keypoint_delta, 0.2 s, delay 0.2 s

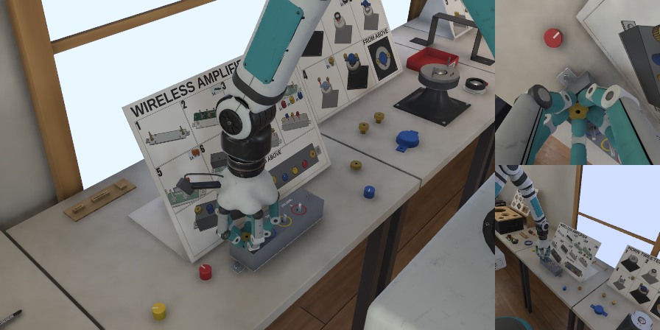R -1 644 687, 0 100 1, 75 -1 66, 18, tips 0 -16 146, 15 -6 146, 11 14 146, -9 15 146, -15 -6 145. Base. Camera 1505, 0 58 81, 100 0 0

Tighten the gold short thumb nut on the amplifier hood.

R502500501500501505499501492t501524484i471518474m477473474r515465470l530513476 B500500500
